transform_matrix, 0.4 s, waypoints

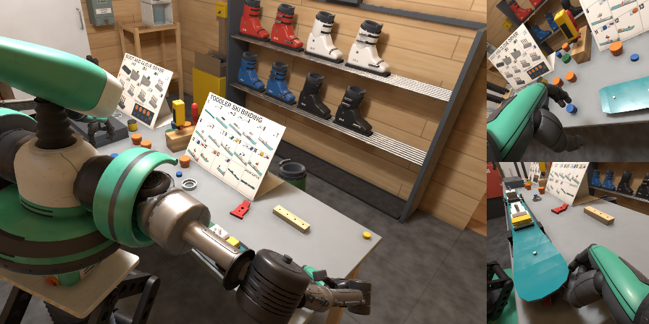R 223 -499 14, -22 59 -77, 93 36 1, 10, tips 15 29 124, 15 64 125, 6 44 74, -10 40 66, -21 39 59. L 434 300 171, 0 1 -100, -100 0 0, 63, tips 15 -8 125, 24 -85 125, 6 -86 126, -10 -40 66, -22 -39 60. Base. Camera -371 -571 817, 78 30 -55, 39 -92 5
right matrix: -0.287 0.931 -0.225 0.223 0.719 0.365 0.591 -0.499 0.632 0.008 -0.775 0.014; gripper: 0.010; thumb: 0.015 0.029 0.124; index: 0.015 0.064 0.125; middle: 0.006 0.044 0.074; ring: -0.010 0.040 0.066; little: -0.021 0.039 0.059
left matrix: -0.003 -1.000 0.000 0.434 -1.000 0.003 0.010 0.300 -0.010 0.000 -1.000 0.171; gripper: 0.063; thumb: 0.015 -0.008 0.125; index: 0.024 -0.085 0.125; middle: 0.006 -0.086 0.126; ring: -0.010 -0.040 0.066; little: -0.022 -0.039 0.060
base: 0.000 0.000 0.000

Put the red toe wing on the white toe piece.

right matrix: -0.287 0.931 -0.225 0.223 0.720 0.365 0.591 -0.499 0.632 0.008 -0.775 0.014; gripper: 0.002; thumb: 0.015 0.035 0.124; index: 0.016 0.060 0.125; middle: 0.006 0.043 0.074; ring: -0.010 0.040 0.065
left matrix: -0.018 -1.000 0.002 0.434 -1.000 0.018 0.015 0.300 -0.015 -0.002 -1.000 0.171; thumb: 0.015 -0.007 0.125; middle: 0.006 -0.085 0.126; little: -0.021 -0.039 0.060
base: 0.000 0.000 0.001
